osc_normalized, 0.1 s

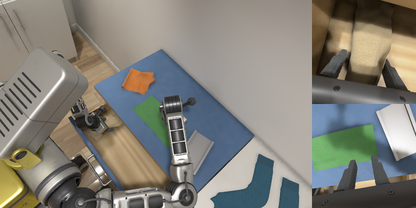R 512 -202 973, 26 -2 -97, -9 -100 0, 30. L 381 101 688, 54 -7 -84, -13 -99 0, 68. Base. Camera 96 -360 1789, 45 28 -85, 67 -73 11

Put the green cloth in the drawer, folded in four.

[0.000, 0.000, 0.000, 0.000, 0.000, 0.000, 0.46, 0.001, 0.000, 0.009, 0.000, 0.000, 0.000, -0.24, 0.000, 0.000, 0.000]
